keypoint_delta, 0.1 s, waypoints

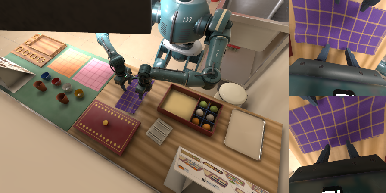R -148 751 553, 11 99 -5, -49 1 -87, 50. L -46 747 490, -10 99 5, 49 1 87, 50. Base. Camera 785, -4 85 53, 100 5 0

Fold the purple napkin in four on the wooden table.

R505508496499500499499499499 L499515502499500501499500501 B500500500
